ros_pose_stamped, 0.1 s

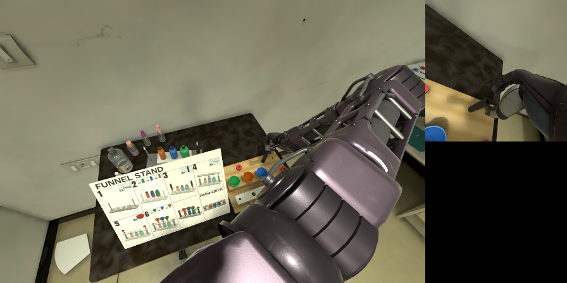R 258 -537 125, 0 0 -100, 77 -63 0, 32, tips 12 17 104, 20 61 105, 6 61 105, -8 34 55, -18 33 50. Base. Head -42 52. Camera 105 -54 744, 45 -41 -79, -68 -74 0
pose: {position: {x: 0.2582, y: -0.5366, z: 0.1247}, orientation: {x: -0.903, y: -0.429, z: 0.000, w: 0.001}}
gripper: {position: 0.0319}
thumb: {thumb_x: 0.0125, thumb_y: 0.0169, thumb_z: 0.1045}
index: {index_x: 0.0202, index_y: 0.0615, index_z: 0.1052}
middle: {middle_x: 0.0056, middle_y: 0.0614, middle_z: 0.1050}
ring: {ring_x: -0.0085, ring_y: 0.0342, ring_z: 0.0550}
little: {little_x: -0.0181, little_y: 0.0327, little_z: 0.0502}
base: {forward: 0.0000, left: 0.0000, turn_left: 0.000}
head: {pan: -0.741, tilt: 0.914}

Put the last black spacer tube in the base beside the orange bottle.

pose: {position: {x: 0.2556, y: -0.5342, z: 0.1017}, orientation: {x: -0.903, y: -0.429, z: 0.000, w: 0.001}}
gripper: {position: 0.0320}
index: {index_x: 0.0202, index_y: 0.0615, index_z: 0.1051}
middle: {middle_x: 0.0056, middle_y: 0.0607, middle_z: 0.1049}
ring: {ring_x: -0.0085, ring_y: 0.0342, ring_z: 0.0551}
little: {little_x: -0.0177, little_y: 0.0327, little_z: 0.0495}
base: {forward: -0.0001, left: 0.0000, turn_left: 0.000}
head: {pan: -0.740, tilt: 0.914}
